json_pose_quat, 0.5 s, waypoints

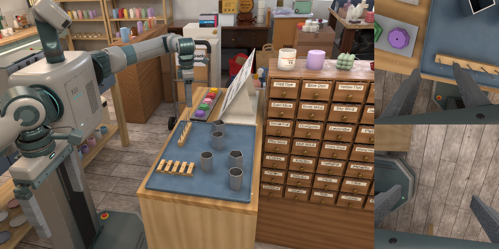R 306 -472 238, 0 0 -100, 0 -100 0, 128. L 461 302 145, 0 0 -100, 29 -96 0, 59. Camera 703 -872 715, -18 85 -50, 98 18 -6
{"right": {"position": [0.306, -0.472, 0.238], "rotation": [0.000, 1.000, 0.000, -0.001], "gripper": 0.128}, "left": {"position": [0.461, 0.302, 0.145], "rotation": [0.001, -0.989, -0.146, 0.000], "gripper": 0.059}}

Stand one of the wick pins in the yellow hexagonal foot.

{"right": {"rotation": [0.001, 1.000, 0.000, -0.001]}, "left": {"position": [0.458, 0.295, 0.138], "rotation": [0.000, -0.990, -0.139, 0.004]}}
